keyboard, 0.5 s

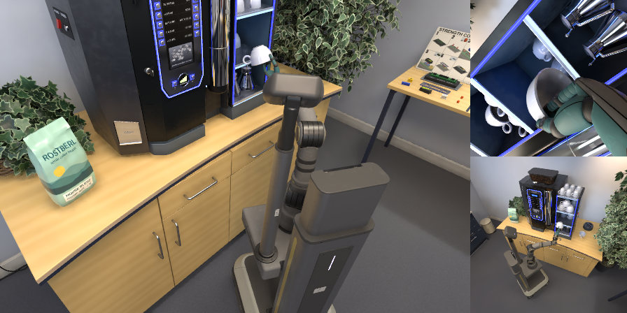R 160 485 1248, -27 -93 24, -69 36 63, 0, tips 11 31 104, 16 42 105, 4 45 104. Base. Camera 1667, 2 64 77, 100 -3 0

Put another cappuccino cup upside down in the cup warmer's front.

> a9 r7 w2 i2 j3
